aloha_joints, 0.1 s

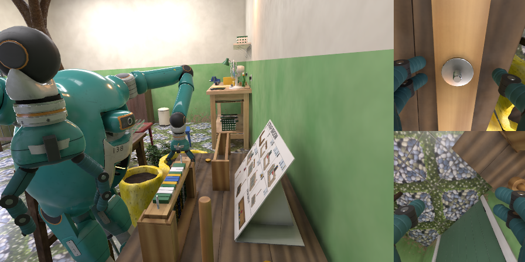R joints 80 123 -64 120 113 -84 -28, 310 -462 293, 0 0 -100, 68 74 0, 84, tips 0 -51 145, 12 50 147, -12 50 147. L joints 99 72 -121 137 -120 53 -80, 287 241 36, 0 0 -100, -99 -13 0, 79, tips 0 49 145, 12 -47 147, -12 -47 147. Torso joints 457. Base. Camera 589 -726 504, -21 94 -28, 98 20 -6
[1.719, 1.263, -2.104, 2.391, -2.098, 0.922, -1.391, 0.63, 0.000, 0.049, 0.145, 0.012, -0.047, 0.147, -0.012, -0.047, 0.147, 1.390, 2.151, -1.110, 2.102, 1.970, -1.460, -0.496, 0.66, 0.000, -0.051, 0.145, 0.012, 0.050, 0.147, -0.012, 0.050, 0.147, 0.457, 0.000, 0.000, 0.000]

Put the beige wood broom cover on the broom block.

[1.693, 1.249, -2.103, 2.374, -2.125, 0.913, -1.380, 0.63, 0.000, 0.049, 0.145, 0.012, -0.048, 0.147, -0.012, -0.048, 0.147, 1.390, 2.151, -1.110, 2.102, 1.970, -1.459, -0.497, 0.67, 0.000, -0.051, 0.145, 0.012, 0.050, 0.146, -0.012, 0.051, 0.146, 0.457, 0.000, 0.000, 0.000]
